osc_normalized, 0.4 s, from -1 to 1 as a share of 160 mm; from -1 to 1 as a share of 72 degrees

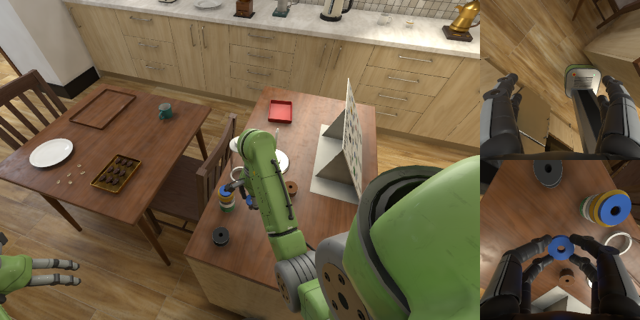R 430 -260 126, 0 -1 -100, 100 2 0, 26, tips 19 -19 147, 18 23 147, -18 23 147, -18 -19 146. L 416 308 201, 0 0 -100, 0 -100 0, 126, tips 18 74 147, 18 -74 147, -18 -74 147, -18 74 147. Base. Head -28 50. Camera 100 -36 796, 57 -30 -77, -47 -88 0

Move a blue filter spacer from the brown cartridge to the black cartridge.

[-0.088, 0.539, -0.191, 0.000, 0.000, 0.000, 0.82, 0.000, 0.000, 0.000, 0.000, 0.000, 0.000, 0.000, 0.000, 0.000, 0.000, 0.000, 0.000, 0.000, 0.002, -0.001, 0.000, 0.000, 0.000, -1.00, 0.000, 0.000, 0.000, 0.000, 0.000, 0.000, 0.000, 0.000, 0.000, 0.000, 0.000, 0.000, 0.000, 0.000, 0.000, 0.000, 0.000]
